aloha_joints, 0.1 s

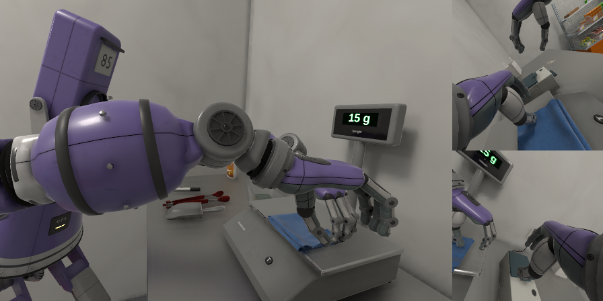R joints 136 18 -91 59 -105 39 -152, 763 -1 1137, 43 19 -88, 80 37 47, 50, tips 15 14 124, 21 79 125, 4 79 125, -12 79 122. L joints 125 27 -82 42 117 -53 -39, 750 135 1051, 22 -23 -95, -66 68 -31, 36, tips 15 -21 124, 21 -73 125, 4 -73 125, -13 -72 122. Torso joints 367. Camera 713 -319 1290, -40 90 -17, 91 41 4
[2.190, 0.463, -1.425, 0.728, 2.037, -0.932, -0.682, 0.38, 0.015, -0.021, 0.124, 0.021, -0.073, 0.125, 0.004, -0.073, 0.125, -0.013, -0.072, 0.122, 2.365, 0.308, -1.589, 1.029, -1.838, 0.682, -2.652, 0.52, 0.015, 0.014, 0.124, 0.021, 0.079, 0.125, 0.004, 0.079, 0.125, -0.012, 0.079, 0.122, 0.367]

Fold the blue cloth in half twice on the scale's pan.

[2.226, 0.442, -1.406, 0.686, 2.034, -0.974, -0.679, 0.38, 0.015, -0.021, 0.124, 0.021, -0.074, 0.125, 0.004, -0.072, 0.125, -0.013, -0.072, 0.122, 2.366, 0.309, -1.590, 1.031, -1.840, 0.682, -2.650, 0.52, 0.015, 0.014, 0.124, 0.021, 0.079, 0.125, 0.004, 0.079, 0.125, -0.012, 0.080, 0.122, 0.367]
